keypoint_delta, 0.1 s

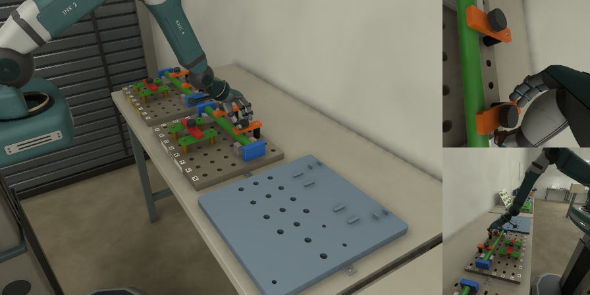R 41 575 1042, 39 90 -20, 47 0 88, 50, tips 15 14 124, 24 79 126, 7 79 125. Base. Camera 1529, -3 54 84, 100 6 0

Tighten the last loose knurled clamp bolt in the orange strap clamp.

R500500500499500495503500504t500500500i500501500m500500500 B500500500
